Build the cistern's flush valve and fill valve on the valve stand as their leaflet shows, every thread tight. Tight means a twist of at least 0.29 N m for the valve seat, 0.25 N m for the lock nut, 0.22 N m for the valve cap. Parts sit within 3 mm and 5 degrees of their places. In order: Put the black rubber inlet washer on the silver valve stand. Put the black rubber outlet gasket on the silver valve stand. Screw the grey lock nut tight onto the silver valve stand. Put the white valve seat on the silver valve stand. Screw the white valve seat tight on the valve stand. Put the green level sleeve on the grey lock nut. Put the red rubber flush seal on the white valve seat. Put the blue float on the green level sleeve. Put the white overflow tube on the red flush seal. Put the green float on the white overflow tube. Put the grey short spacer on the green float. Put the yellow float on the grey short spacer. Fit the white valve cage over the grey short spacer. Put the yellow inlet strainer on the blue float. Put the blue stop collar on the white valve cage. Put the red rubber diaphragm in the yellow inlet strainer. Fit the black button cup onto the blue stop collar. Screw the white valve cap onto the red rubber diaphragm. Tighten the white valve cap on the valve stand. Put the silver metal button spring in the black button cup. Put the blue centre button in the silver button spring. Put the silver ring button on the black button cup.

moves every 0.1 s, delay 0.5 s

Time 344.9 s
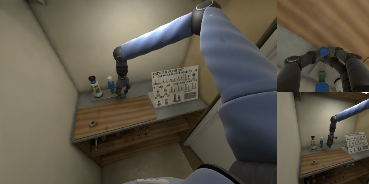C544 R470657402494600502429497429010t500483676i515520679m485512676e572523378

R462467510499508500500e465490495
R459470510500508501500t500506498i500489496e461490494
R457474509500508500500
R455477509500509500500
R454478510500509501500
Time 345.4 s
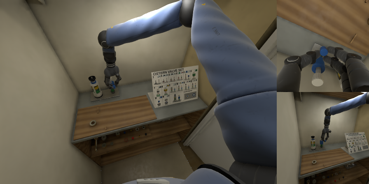C544 R452637409493600502419495441010t500483676i515520679m485511676e558515376

R455479510500508501500
R457481509500507500500
R463487508501506500500
R471491506501505501500
R483495504501504501500
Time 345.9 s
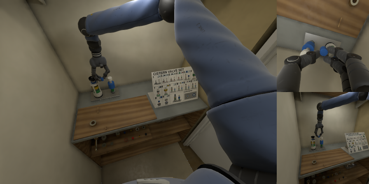C544 R430623415493600501411494455010t500483676i515520678m485511676e537510373

R491497502
hold
hold
R499499498
hold
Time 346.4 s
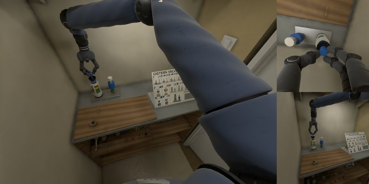C544 R411616420492600501406493465010t500483676i515520678m485511676e516511368

hold
hold
hold
hold
hold
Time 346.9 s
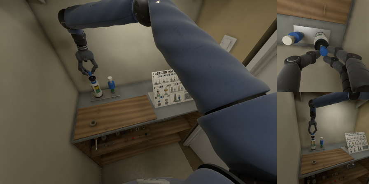C544 R409616420492600502406493466010t500483676i515520678m485511676e513512367

R501502499499500499500e494503498
R503505499498500499500e493505499
R502508500498500500500e494508501
R502508500498500500500e495511502
Re494508501
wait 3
